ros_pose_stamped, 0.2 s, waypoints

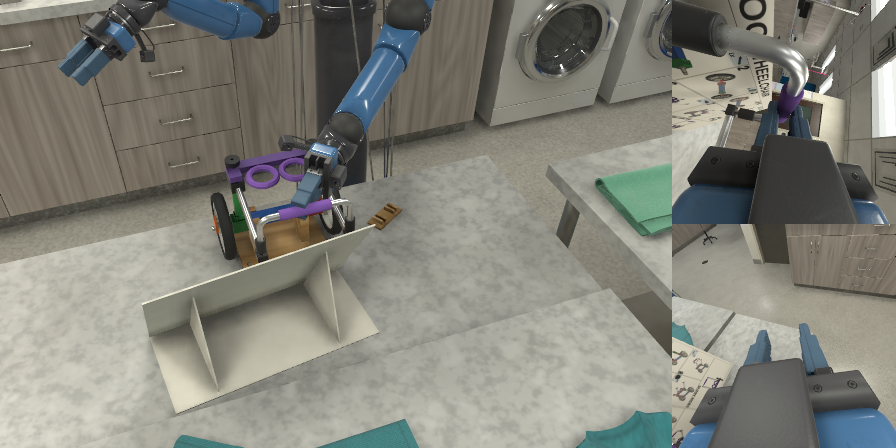R 412 -581 415, 61 -67 -42, -74 -67 0, 40. L 710 -165 296, 89 -44 -7, 8 2 100, 18. Base. Camera 1582 -189 1062, -73 7 -68, 10 100 0
right_pose: {position: {x: 0.4121, y: -0.5806, z: 0.4147}, orientation: {x: 0.771, y: -0.343, z: 0.490, w: 0.218}}
right_gripper: {position: 0.0400}
left_pose: {position: {x: 0.7096, y: -0.1646, z: 0.2961}, orientation: {x: 0.610, y: 0.401, z: 0.344, w: 0.590}}
left_gripper: {position: 0.0184}
base: {forward: 0.0000, left: 0.0000, turn_left: 0.000}

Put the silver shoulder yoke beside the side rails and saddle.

right_pose: {position: {x: 0.4118, y: -0.5805, z: 0.4150}, orientation: {x: 0.771, y: -0.343, z: 0.490, w: 0.218}}
left_pose: {position: {x: 0.7099, y: -0.1637, z: 0.2948}, orientation: {x: 0.611, y: 0.401, z: 0.344, w: 0.590}}
left_gripper: {position: 0.0088}
